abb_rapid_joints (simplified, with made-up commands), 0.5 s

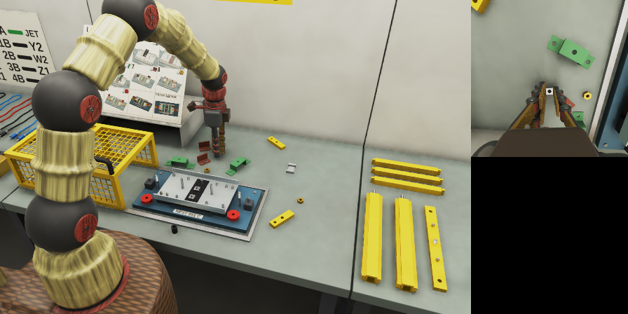R joints 11 24 29 82 0 44 75, 639 -117 845, 0 0 -100, -100 -7 0, 15. Torso joints 156. Camera -364 -461 1603, 77 22 -60, 25 -97 -2
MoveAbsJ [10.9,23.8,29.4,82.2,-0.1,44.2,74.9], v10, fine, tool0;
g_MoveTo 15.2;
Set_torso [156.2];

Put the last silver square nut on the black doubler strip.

MoveAbsJ [12.7,12.0,30.9,92.8,-0.1,44.1,43.8], v200, fine, tool0;
g_MoveTo 8.1;
